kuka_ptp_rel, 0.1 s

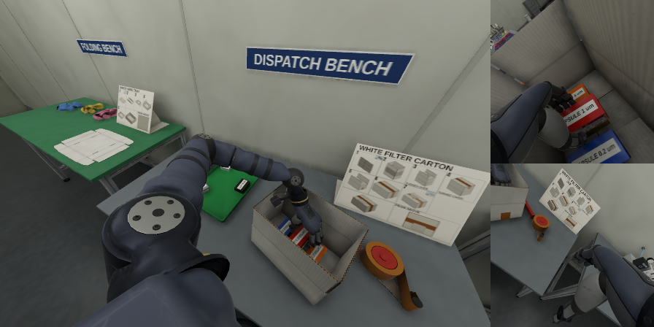R joints 97 104 -69 123 109 -77 -8, 360 -398 1127, 0 0 -100, 87 50 0, 96, tips 15 -12 123, 21 105 124, 4 107 125, -12 106 121, -28 104 102. L joints 70 57 -92 103 108 -52 -53, 433 175 839, -10 0 -99, -4 100 0, 52, tips 15 -12 125, 21 -80 126, 4 -79 125, -12 -80 122, -28 -82 110. Torso joints 692. Base. Head 53 39. Camera 102 68 1414, 47 61 -63, 79 -61 0

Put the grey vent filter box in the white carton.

L: PTP_REL {A1 0.52, A2 0.28, A3 0.29, A4 0.54, A5 0.09, A6 -0.53, A7 0.55}
L: GRIP(51.2)
L: SET_thumb({thumb_x 0.0, thumb_y -1.0, thumb_z 0.0})
